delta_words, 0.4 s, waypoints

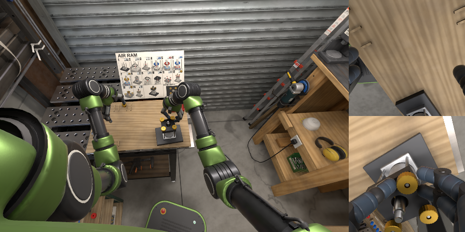R -10 702 459, 0 100 0, 97 0 -26, 23, tips 0 -21 145, 12 20 147, -12 19 146. L -302 674 485, 0 100 -1, 45 1 89, 110, tips 0 64 145, 12 -63 147, -12 -63 147. Base. Camera 859, 0 83 56, 100 0 0

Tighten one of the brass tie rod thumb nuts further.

R left 1 up 1 ccw 36 tipleft 1 open 3t500499500i500501500m500502500 L right 0t500500500i500500500m500500500 B500500500
